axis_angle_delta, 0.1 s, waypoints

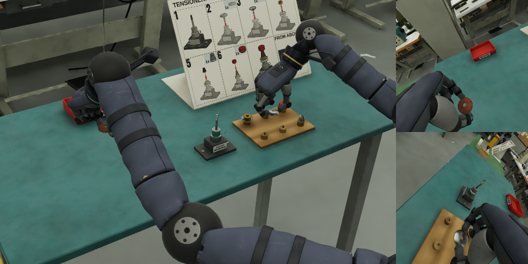R 667 -165 53, 0 0 -100, 23 97 0, 19, tips 16 20 107, 18 64 108, 6 44 68, -10 42 59, -22 40 54. L 736 290 183, 1 -17 -98, -100 0 -1, 17, tips 16 -25 125, 15 -68 125, 6 -45 64, -10 -42 58, -22 -42 52. Base. Camera -95 804 852, 60 -56 -58, -67 -74 3

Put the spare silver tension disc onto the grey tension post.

right position: 0.3 1.2 3.2; rotation: 0.03 0.05 -1.00 11.2; gripper: 1.5; thumb: 0.0 0.2 -0.1; index: 0.0 -0.4 -0.1; middle: 0.0 0.0 0.0; ring: 0.0 0.0 0.0; little: 0.0 0.0 0.0
left position: 0.0 0.0 0.0; gripper: 0.5; thumb: 0.0 -0.9 -0.2; index: 0.1 0.7 -0.1; middle: 0.0 0.0 0.0; ring: 0.0 0.0 0.0; little: 0.1 0.1 0.1
